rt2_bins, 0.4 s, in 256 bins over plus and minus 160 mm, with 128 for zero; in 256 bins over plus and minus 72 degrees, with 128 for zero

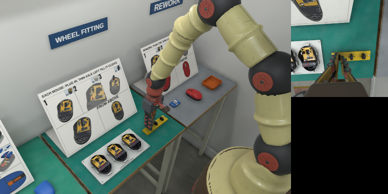R 518 -135 40, 0 0 -100, -18 -98 0, 7. Base. Camera 149 563 910, 38 -65 -66, -82 -56 8

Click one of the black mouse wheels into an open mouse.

0 129 128 136 128 128 128 255 128 128 128
